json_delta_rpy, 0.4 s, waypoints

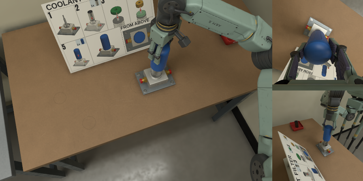R 670 271 218, 0 0 -100, -62 79 0, 58. Base. Camera 260 433 883, 38 -7 -92, -16 -99 1

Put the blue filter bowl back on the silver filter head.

{"arm": {"position": {"x": -0.1, "y": 0.2, "z": -53.3}, "rotation": {"roll": 0.1, "pitch": 0.1, "yaw": 0.0}, "grip": 0.40}, "base": {"forward": 0.1, "left": 0.0, "turn_left": 0.0}}
